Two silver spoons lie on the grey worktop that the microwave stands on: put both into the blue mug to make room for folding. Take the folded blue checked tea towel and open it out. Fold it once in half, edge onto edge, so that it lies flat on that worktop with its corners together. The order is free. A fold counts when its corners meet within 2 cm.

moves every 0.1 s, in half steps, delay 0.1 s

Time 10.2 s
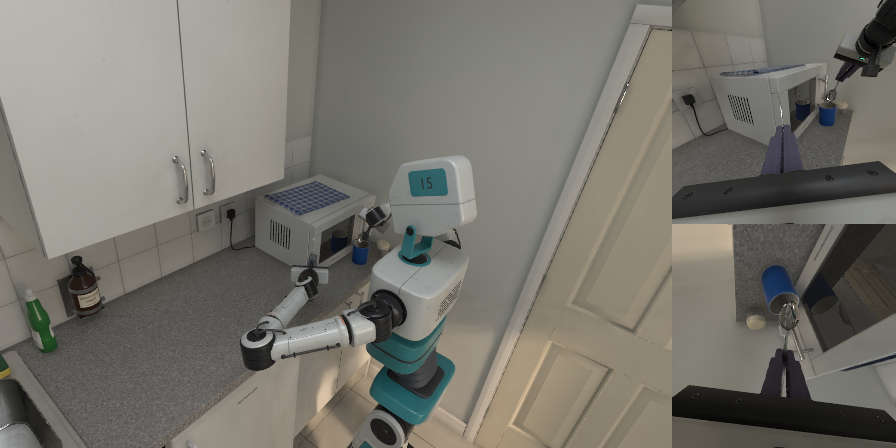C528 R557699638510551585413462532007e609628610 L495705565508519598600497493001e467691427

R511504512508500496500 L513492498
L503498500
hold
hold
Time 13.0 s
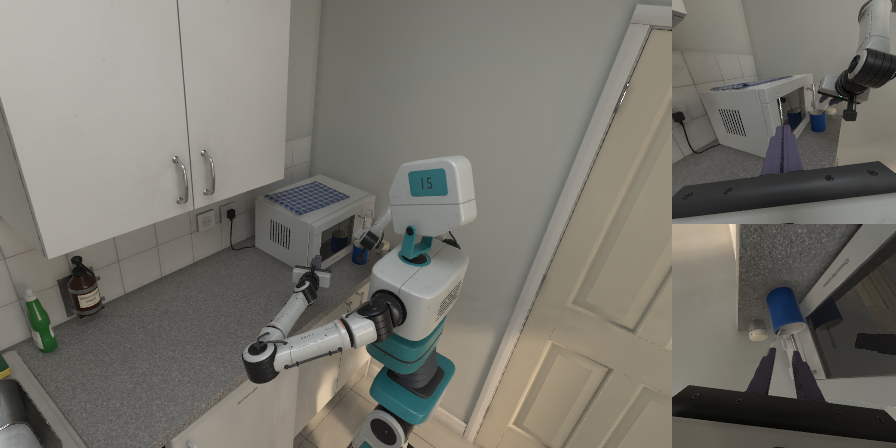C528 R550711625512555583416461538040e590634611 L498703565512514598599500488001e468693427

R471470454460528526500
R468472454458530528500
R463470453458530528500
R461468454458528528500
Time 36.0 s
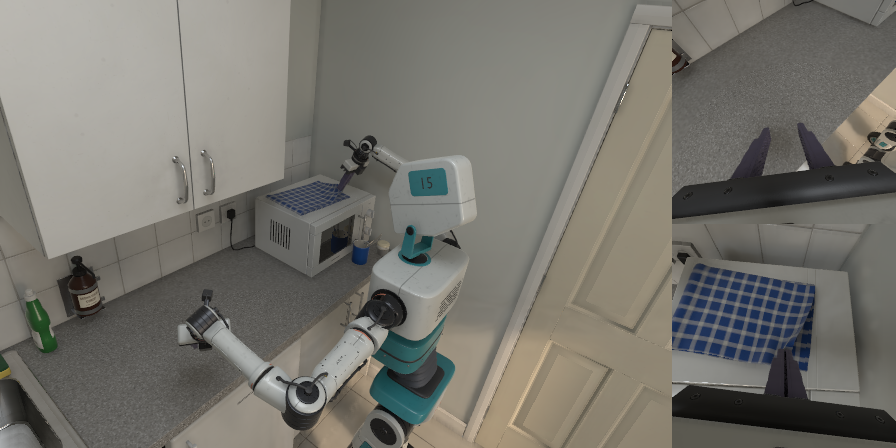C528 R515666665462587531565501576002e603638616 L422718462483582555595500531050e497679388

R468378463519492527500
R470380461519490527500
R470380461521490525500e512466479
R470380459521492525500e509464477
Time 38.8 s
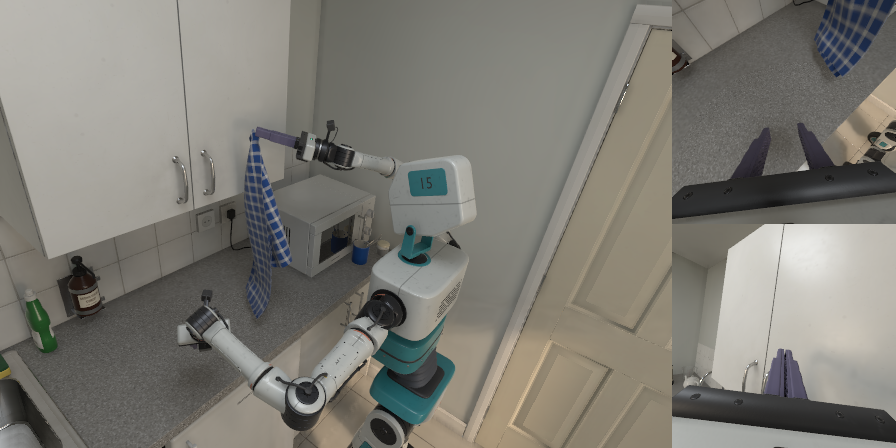C528 R443580535402480496496501600002e570617576 L421718462483582555595500531050e497678388

R545532549499508489500e547488540
R555534568499512483500e559488545
R554536569500512482500e560490540
R554538566500512482500e560494538
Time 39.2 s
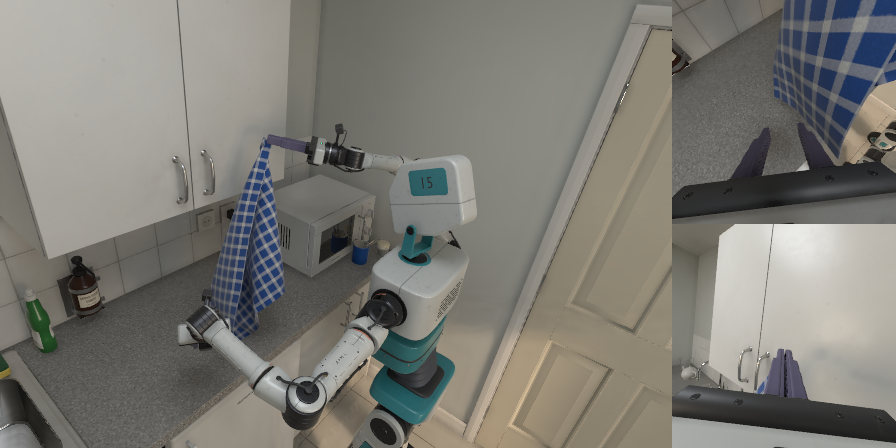C528 R454587547401490504504501600002e581614585 L422718462483582555595500531050e497678388

R554536566499512483500e560496535
R555536568499512483500e557500532
R555536568500512482500e554502530
R554536566498512480500e552506528
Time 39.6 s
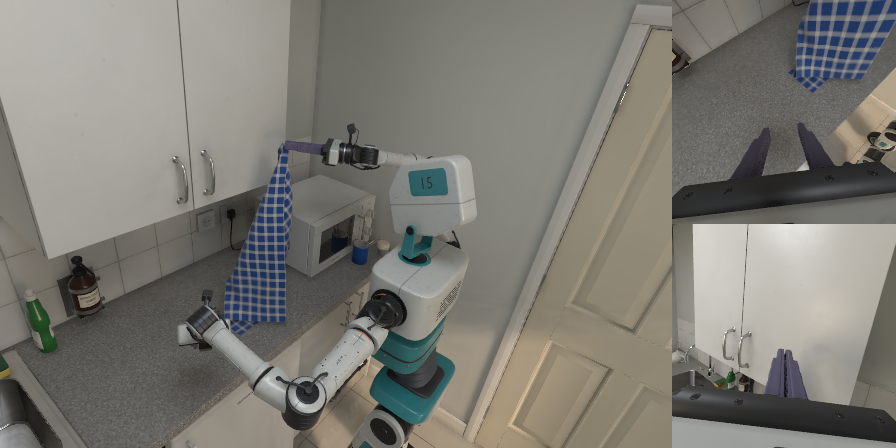C528 R466595562401503513513501599002e594614592 L422718462483582555595500531050e497679388

R554534564499512483500e549506526
R544530553499510486500
R532522540499508489500
R516512521
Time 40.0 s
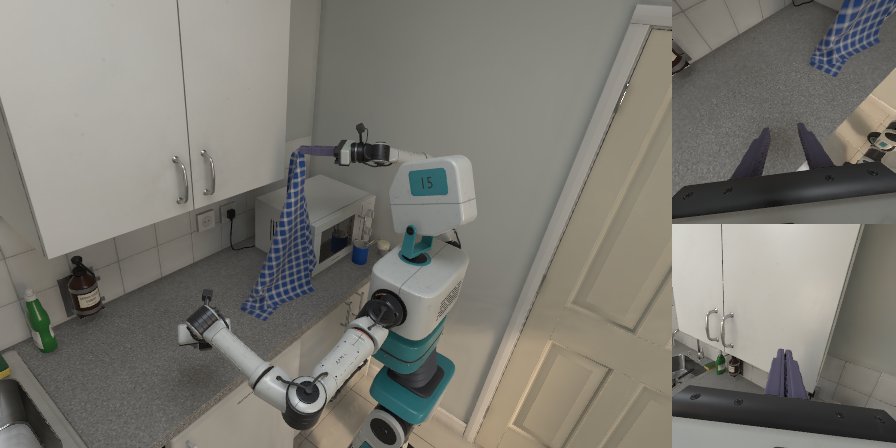C528 R476601574403513519520500598002e602616598 L422718462483582555595500531050e497678388

R506504505500502497500
hold
hold
hold
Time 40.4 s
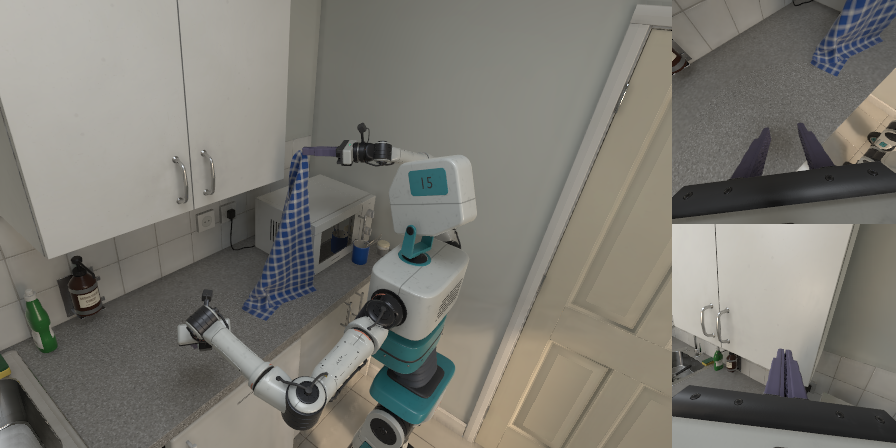C528 R477602574403514520520500598002e603616598 L422718462483582555595500531050e497678388

hold
R498498499
hold
hold
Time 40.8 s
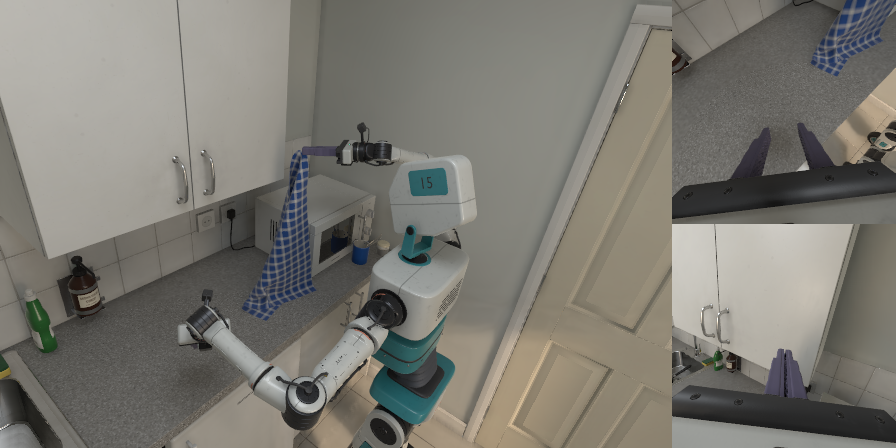C528 R476602574403514520521500598002e603616598 L422718462483582555595500531050e497678388

hold
hold
hold
hold
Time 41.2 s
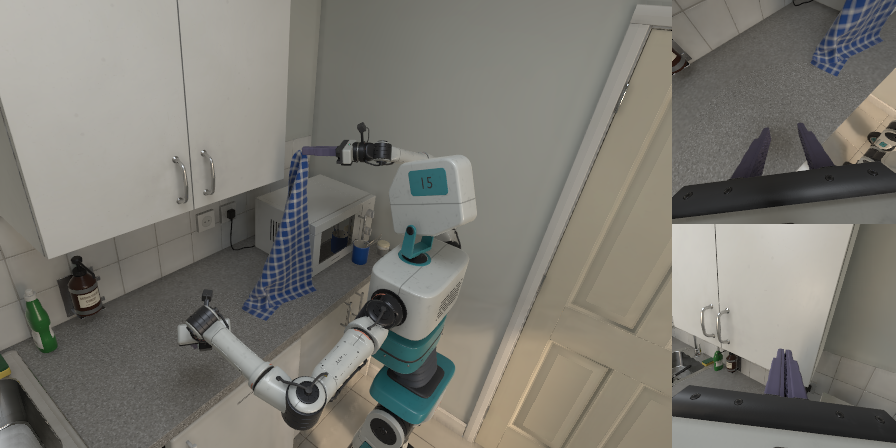C528 R476602574403514520521500598002e603616598 L422718462482582555595500531050e497678388

hold
R499500502
hold
E501500
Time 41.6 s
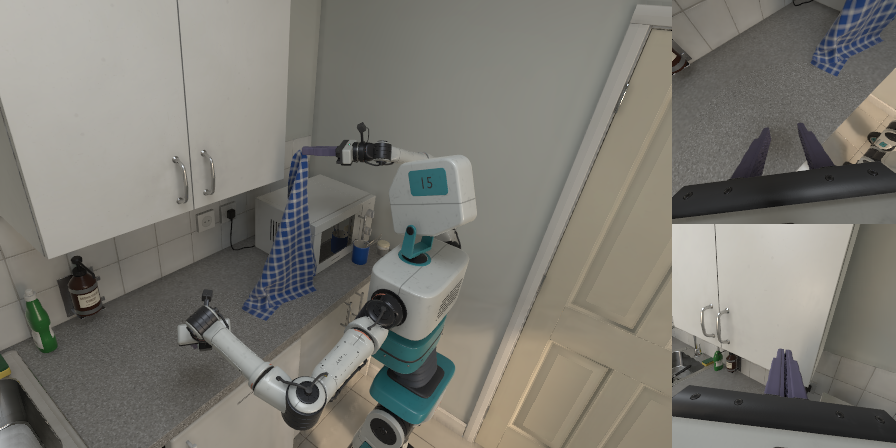C528 R476602574403514520521500598002e602616598 L422718462482582555595500531050e497678388

E514507
E542521
E575537
E598549
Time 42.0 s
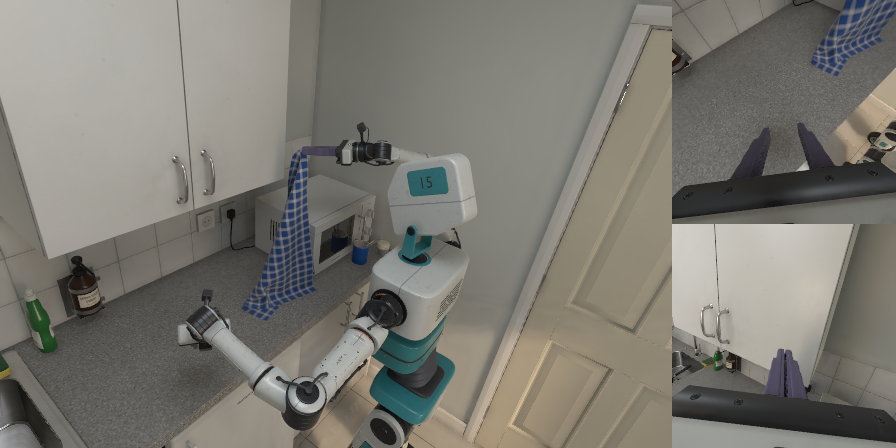C528 R476602574403514520521500598002e602616598 L422718462482582555595500531050e497678388

E603551
E586542
E553526
hold
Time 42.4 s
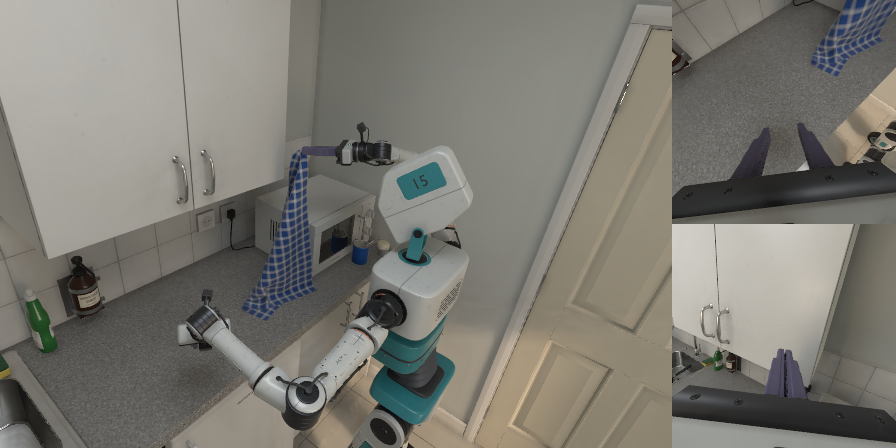C528 R476602574403514520521500598002e602616598 L422718462482582555595500531050e497678388

hold
hold
hold
hold
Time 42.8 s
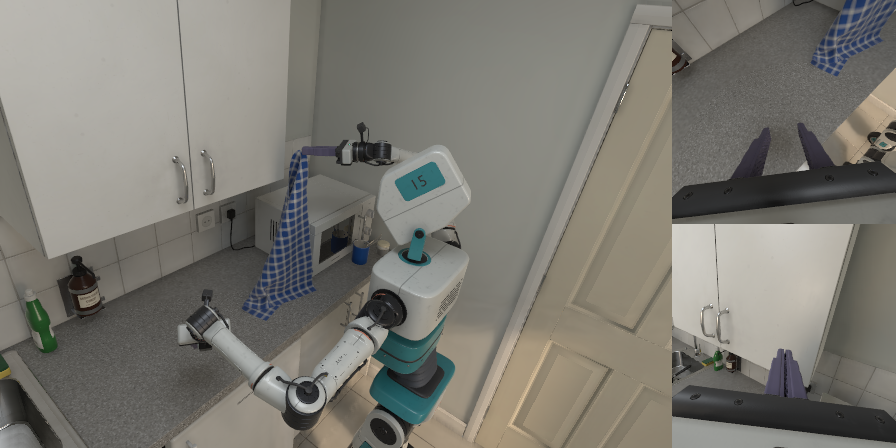C528 R476602574403514520521500598002e602616598 L422718462482582555595500531050e497678388

hold
hold
hold
hold
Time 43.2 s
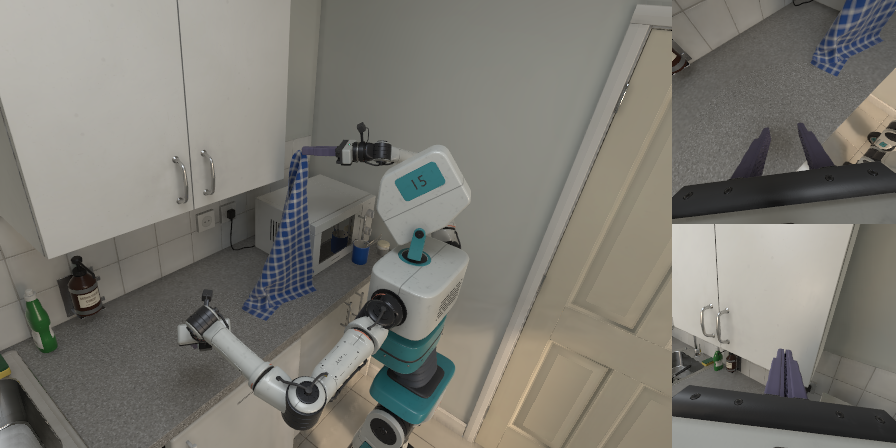C528 R476602574403514520521500598002e602616598 L422718462482582555595500531050e497678388

hold
hold
hold
hold
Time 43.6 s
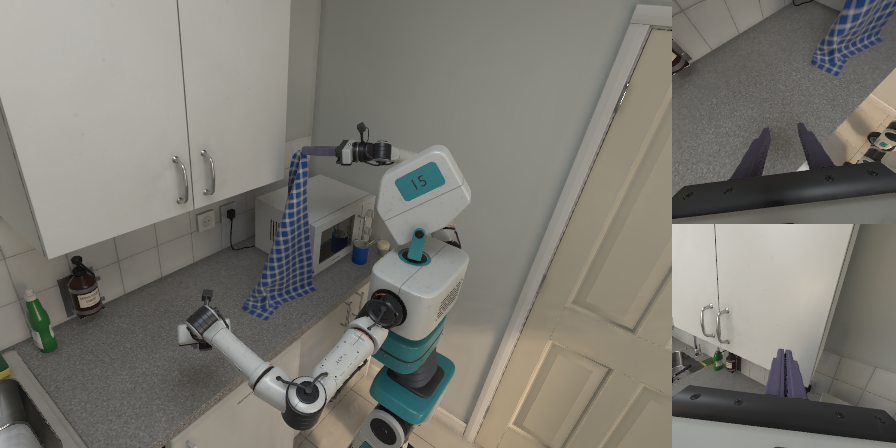C528 R476602574403514520521500598002e602616598 L422718462482582555595500531050e497678388

hold
hold
hold
hold
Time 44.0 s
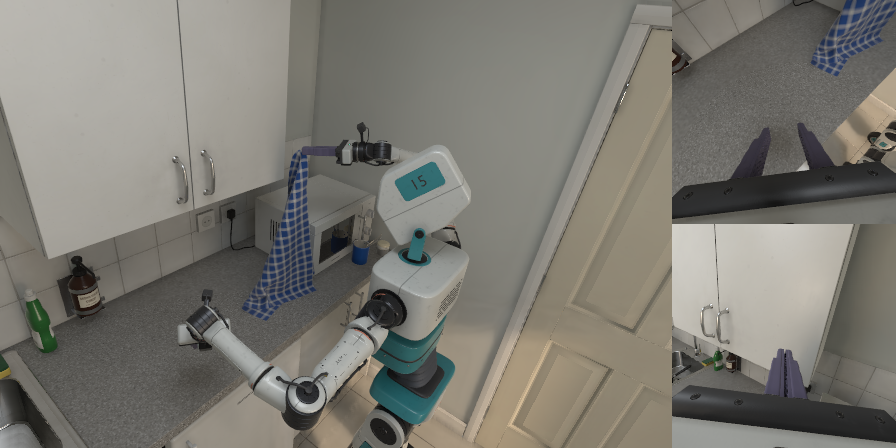C528 R476602574403514520521500598002e602616598 L422718462482582555595500531050e497678388

hold
hold
hold
hold
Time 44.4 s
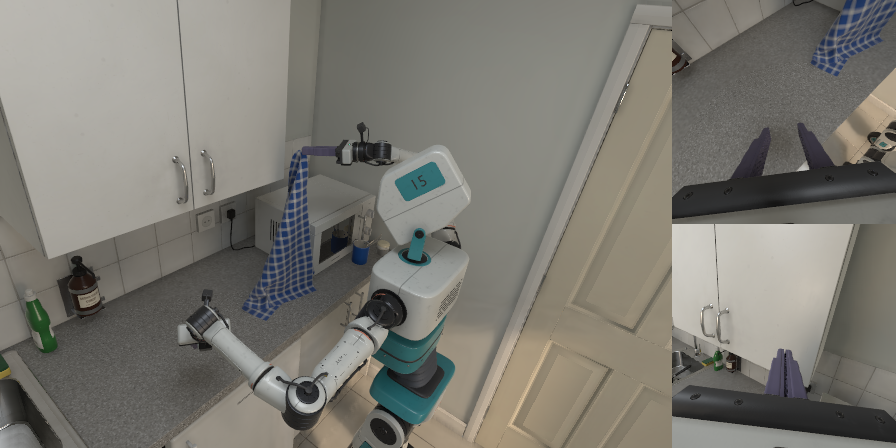C528 R476602574403514520521500598002e602616598 L422718462482582555595500531050e497678388

hold
hold
hold
hold
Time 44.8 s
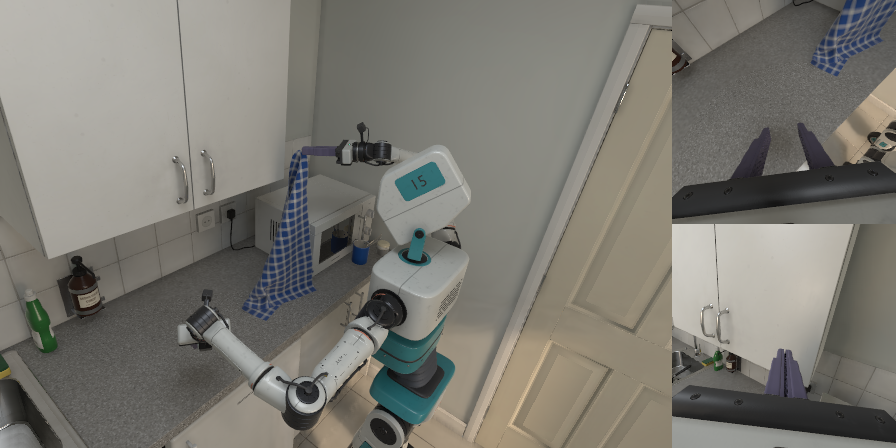C528 R476602574403514520521500598002e602616598 L422718462482582555595500531050e497678388

hold
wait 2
L509508522497494499496
L520516550494486495500
L528524575492478494500
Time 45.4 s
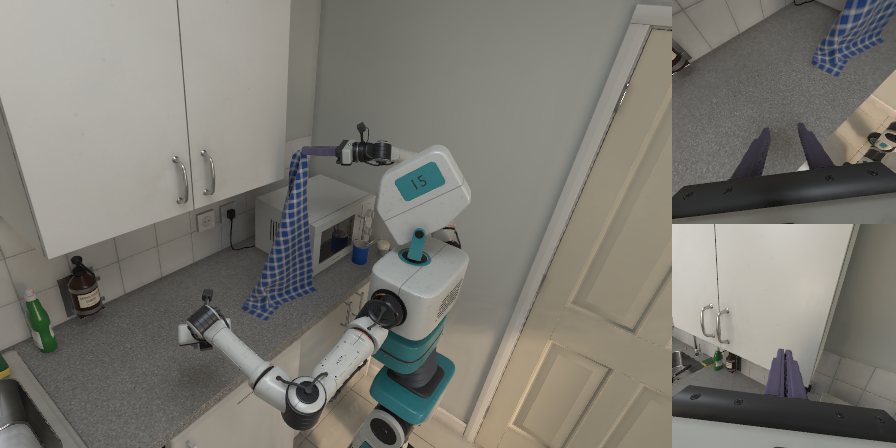C528 R476602574403514520521500598002e602616598 L423720465482583553594499534050e496678388

L536530592489472493500
L540532599489470491500
L540532599491470490500
L540532599491470490500
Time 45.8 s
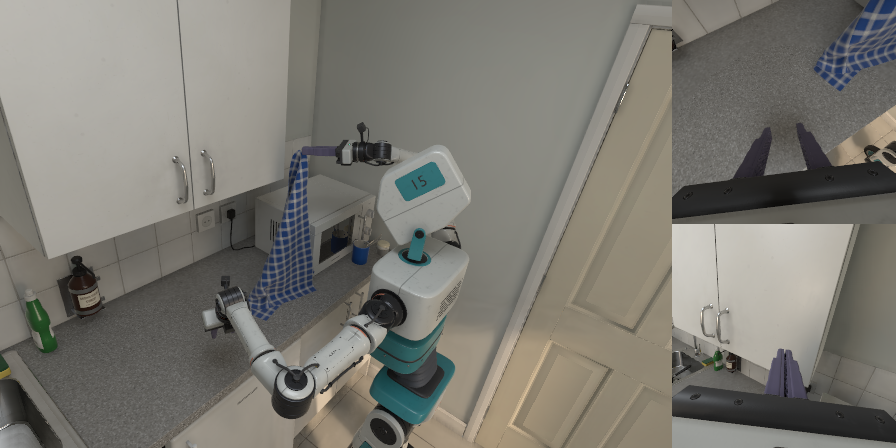C528 R476602574403514520521500598002e602616598 L431726485477588542585498553046e485674396

L540530599491470490500e431476581
R500500500 L542530598491470490500e432472595
L539530597489470491500e435474611
L542532598489470491500e442480621
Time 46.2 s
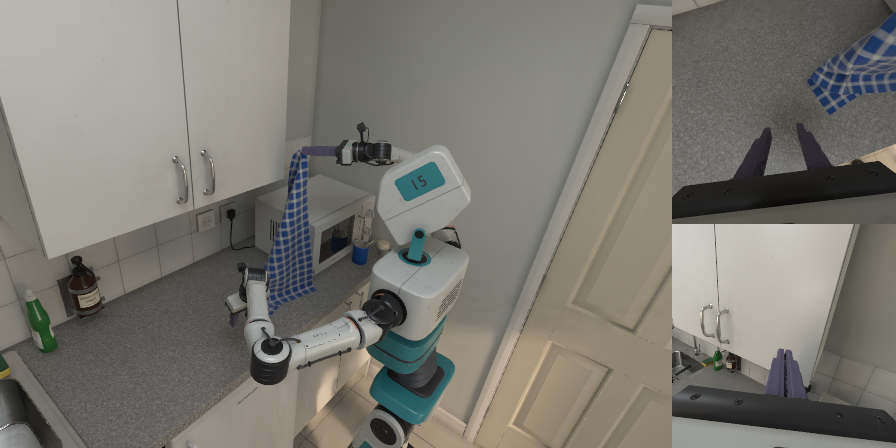C528 R476602574403514520521500598002e602616598 L439733507475592529571497570046e470669418

L542532598491470490500e454482632
L541536594491470490500
L541538588491472492500
L534538567494482495500
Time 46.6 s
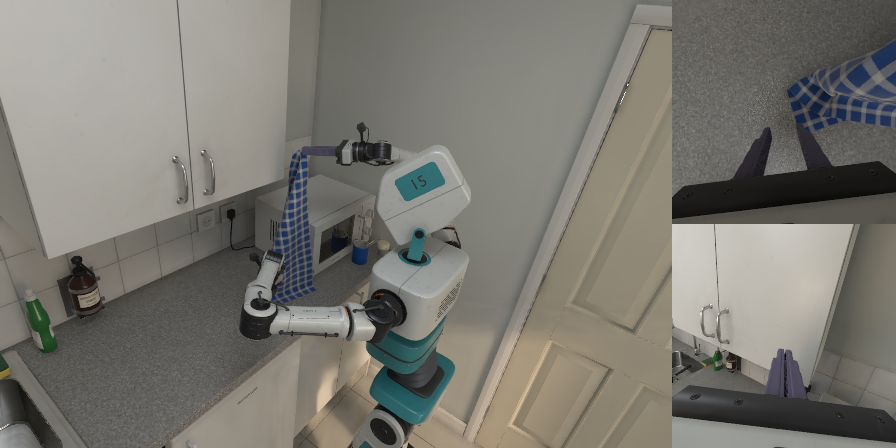C528 R476602574403514520521500598002e602616597 L448741528477596515553499585046e462667446

L522538541
L514540525
L512538517
R500500500 L507530510
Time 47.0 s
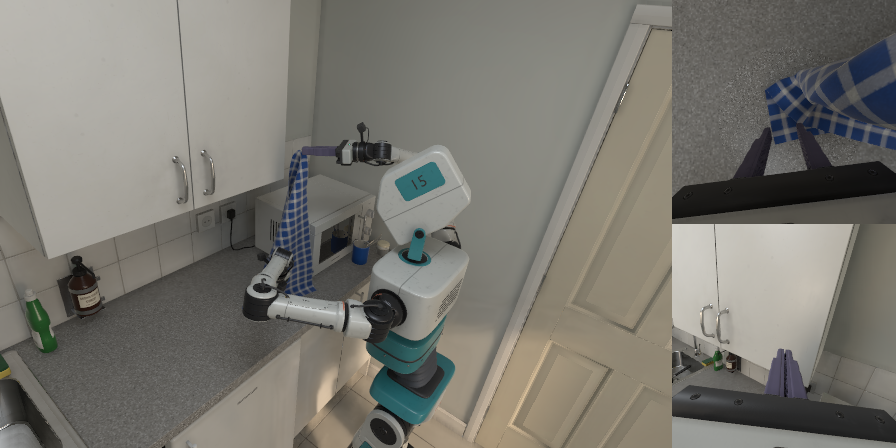C528 R476602574403514520521500598002e602616598 L453750537477597512548500588046e462671456

L503518503500500500488
hold
hold
L499506498
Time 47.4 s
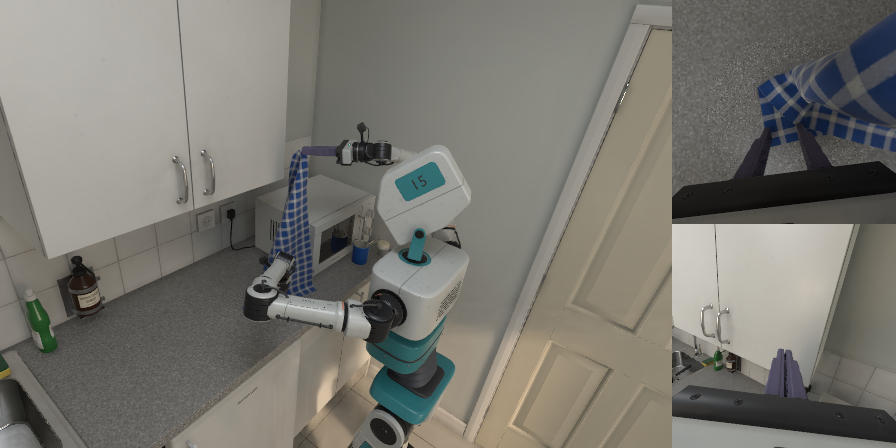C528 R476602574403514520521500598002e602616598 L453752538477597512548500588045e462672456

L499506498500500500500
hold
L499504498500500500490
hold
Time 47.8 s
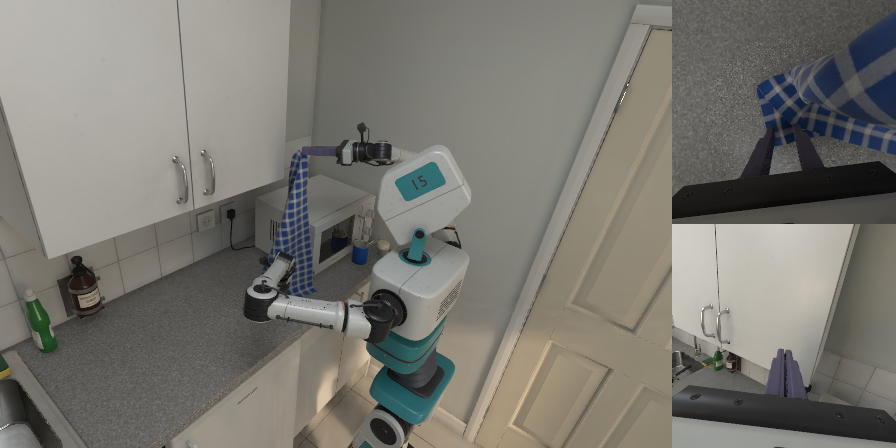C528 R476602574403514520520500598002e602616598 L454752538477597513548500588025e462672456

L499504498500500500497
hold
L499506498498500501490
hold
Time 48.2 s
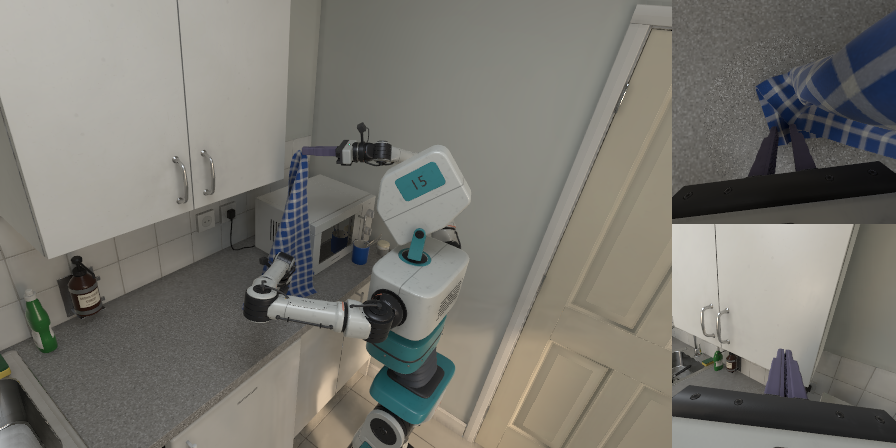C528 R476602574403514520521500598002e602616598 L454752538477596513548500588013e462672456

hold
hold
hold
hold
hold
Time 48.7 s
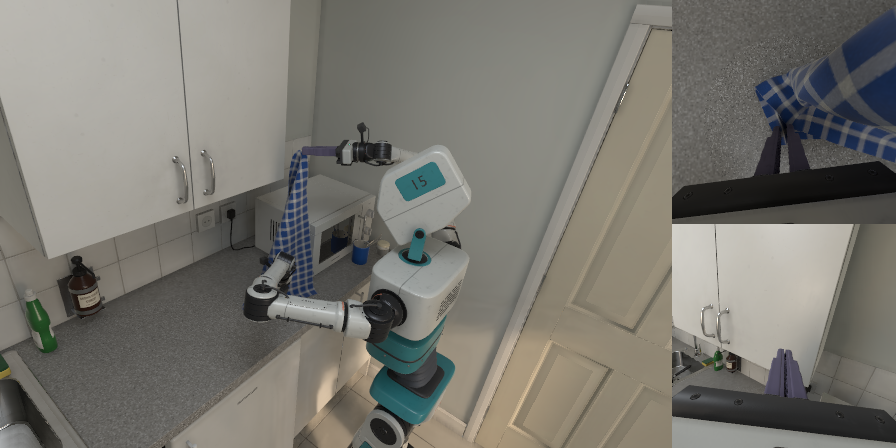C528 R476602574403514520521500598002e602616598 L454752538477596513548500588012e462672456

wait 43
L499506498499502498494
L499506498499502498494
L499504496500500500494
hold
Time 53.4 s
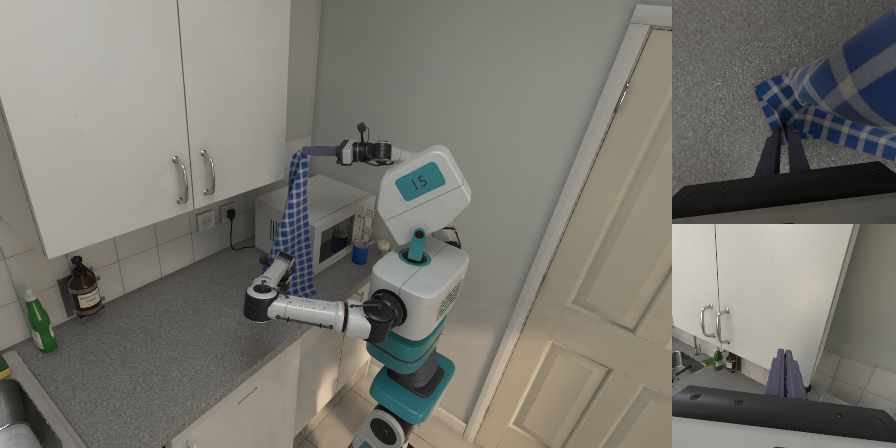C528 R476602574403514520521500598002e602616598 L454752538477597513549500587012e462672456

hold
hold
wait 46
R502508499501500497500 L492480488503508503500
R503518497500500494500 L481452474507516510500
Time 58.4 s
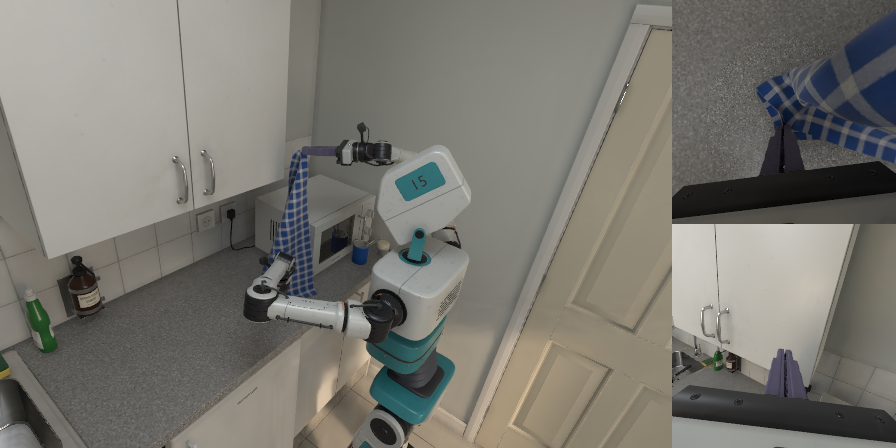C528 R476602574403514520520500598002e602616598 L453752537477596513549500587003e462671454

R506528492499502492500 L469418464511522515500
R510536491499502490500 L465400455514528519500e515466396
R513540489496500489500 L460396446515532520500e526474383
R515540487496500487500 L460402439514530519500e534488384
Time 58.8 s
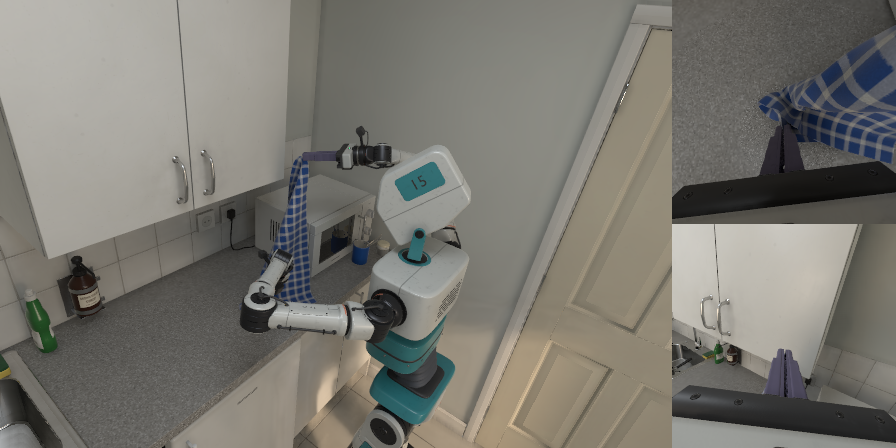C528 R478609573404521521521499598002e603617598 L447734529469591527564499576003e465665432

R513534488498500488500 L460406433511516515500
R509528489498498488500 L457412424507502510500
R510526493498498488500 L455420418504494507500
R510524491498498488500 L452426415504492507500
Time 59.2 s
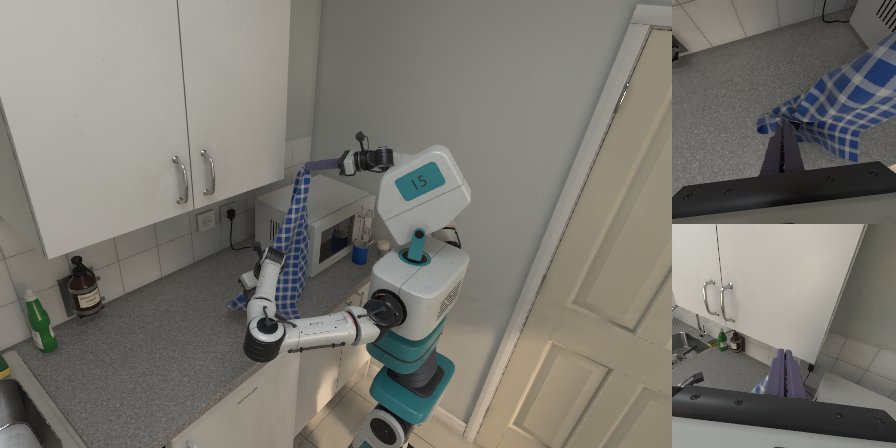C528 R481616570407530519520499598002e603616598 L437713513463585538572500570003e474666412

R509524489498498488500 L451428411504492507500
R509524489498498488500 L452428408504490507500
R512524490498498488500 L454428410504490507500
R512524490498498488500 L452428410504492507500
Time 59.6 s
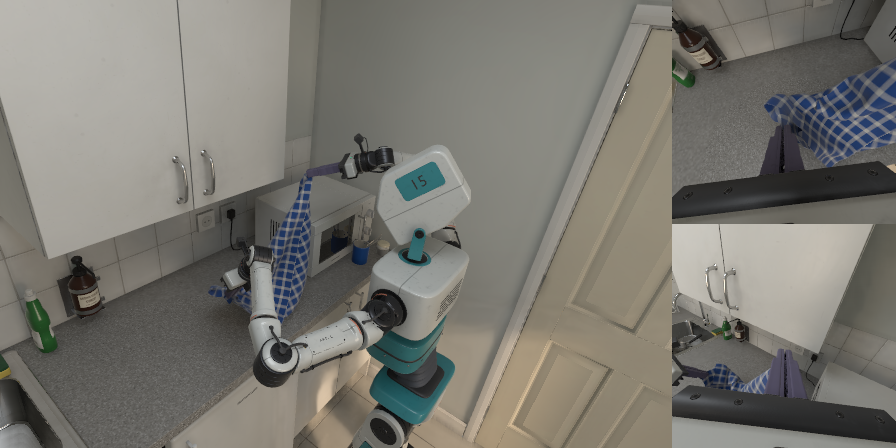C528 R483621568409538517518499598002e603617598 L427697493456581538567501574003e482669400

R513526488496498489500e503496495 L452430410504492507500
R512526486498498488500 L452430410504492507500
R512524486499498490500 L452428410504492507500
R513526488498498488500 L452428410504492507500
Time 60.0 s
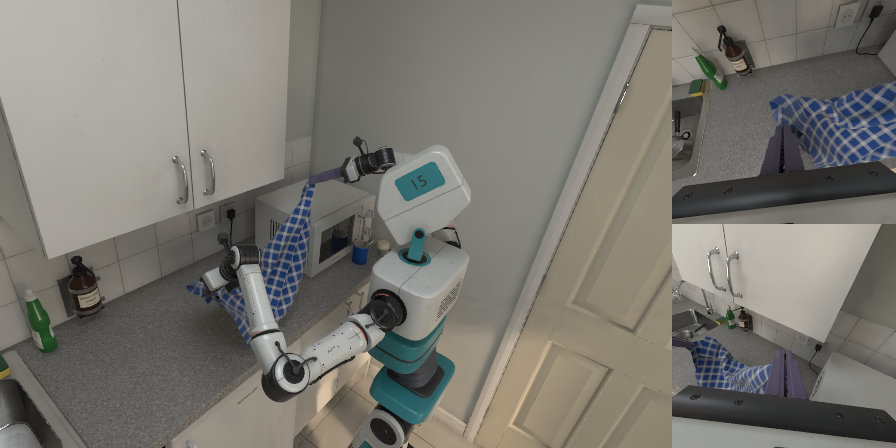C528 R486627565413546515517499599002e603616597 L417682473450577539563501578003e487671395

R513528488498498488500 L452428410505490509500
R512526486498498488500 L452428410505490509500
R514526485496498489500 L452426410505492509500
R513526488496498489500 L452426410504492507500
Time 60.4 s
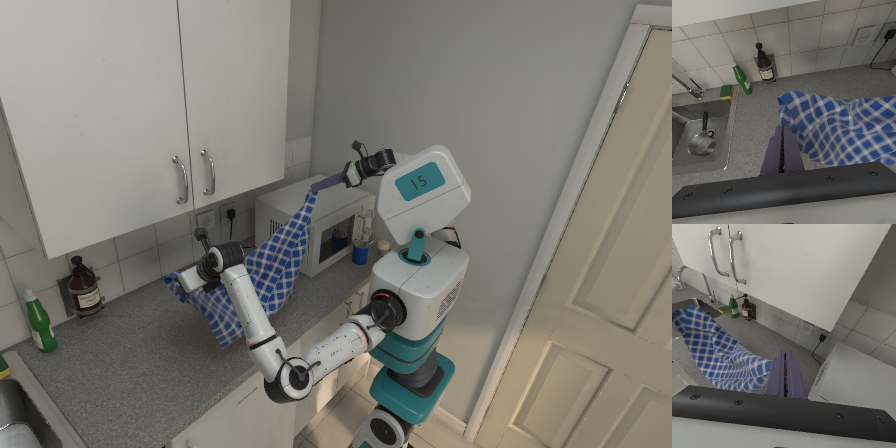C528 R488632562417554513515499599002e602616597 L407666454443572539558501581003e487670395

R512526490498498488500 L452428410504490507500
R511526488498498488500 L452430410505490509500e490464516
R509530489498498488500 L450434409505490509500
R506542494499498490500 L448448416506488511500
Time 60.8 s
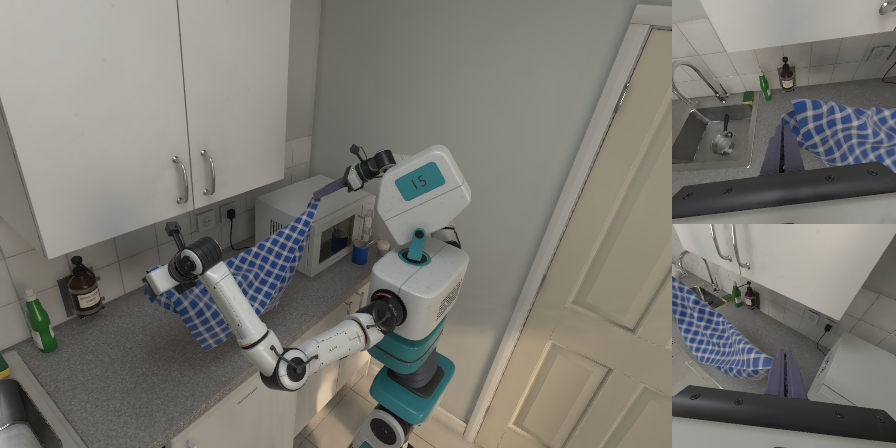C528 R491638559422561511514500599002e600616597 L397650434438568539553500585003e484662400

R495572504 L452510454505488509500
R480600515501502502500e493518519 L458570494502488508500
R464604524499504504500e485520518 L456600520500486506500
R453590532499504504500e471522515 L454606534502488506500
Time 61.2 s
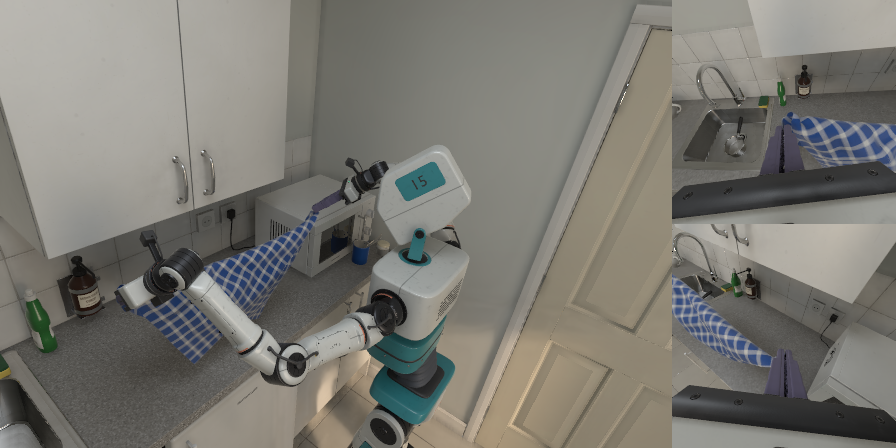C528 R488656561423563511514499599002e598620601 L387656426431563536546500589003e486668396

R447574538501504504500 L451604545502490506500
R446560536501506504500 L447600551501490504500
R443548537501506504500 L441596552503488503500
R441546538501506504500 L440594555503488503500
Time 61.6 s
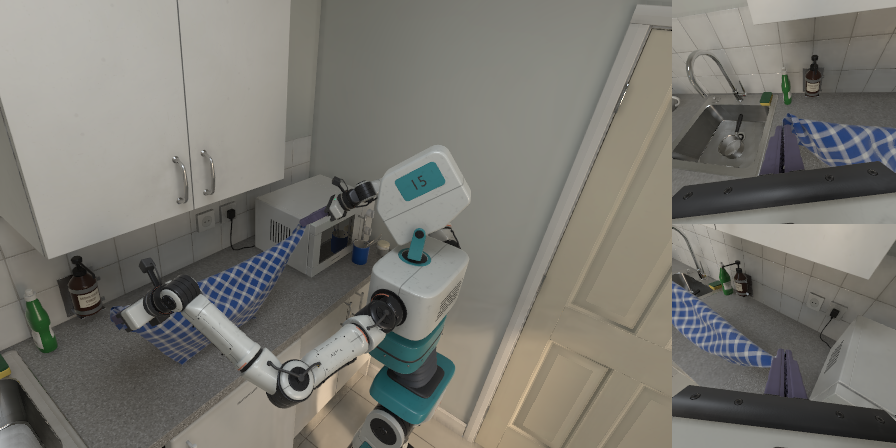C528 R477671568422560515518500598002e589625603 L375678435427561530538501592003e487673395

R437546541501506504500e456524501 L440594557501490504500
R437546541499504504500e458524499 L442594554502490506500
R439546540501504504500 L442596554502490506500
R441544538501504504500 L444598554501490504500
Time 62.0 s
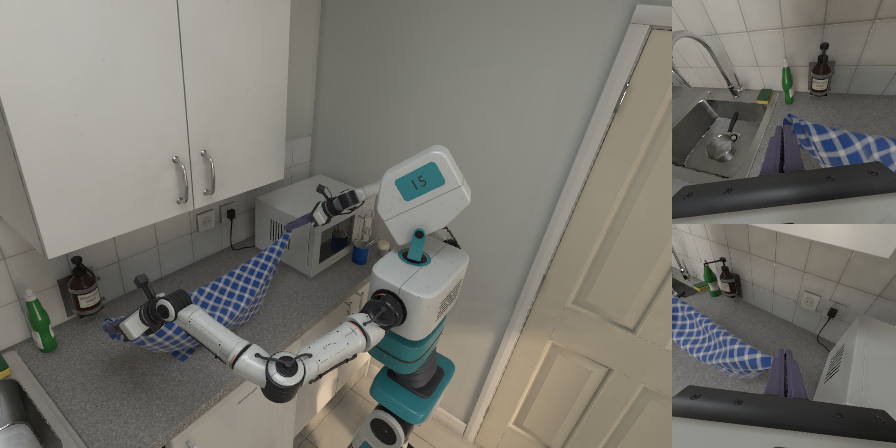C528 R463682577421559517521500598002e579631603 L362699447423559524531501595003e481672401

R442544535501504502500 L446598553501492504500e459500555
R446542534501504502500 L447600552502492506500e457504562
R447542532501504502500 L449600550502492506500
R449542531 L451600549502494506500
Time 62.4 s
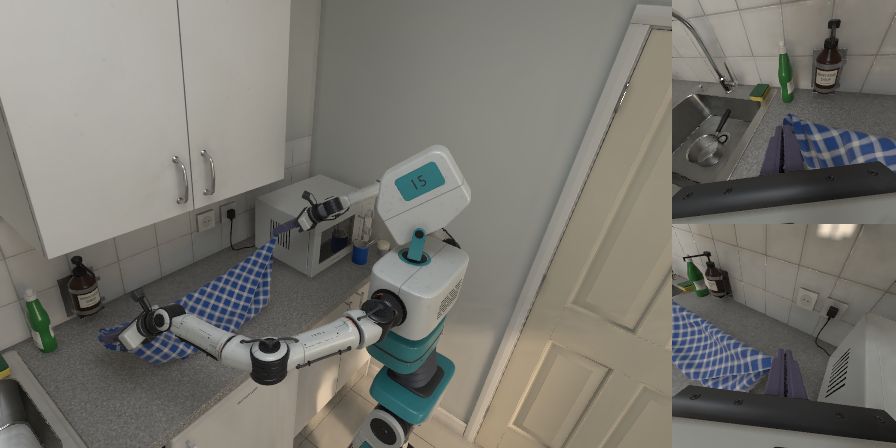C528 R451691585421558520524499597002e570638602 L351720458420556520524501597003e471674415

R456536527500502500500 L459584542501494504500
R467526521 L470562533501494504533
R484512509501502502500 L485530518
hold
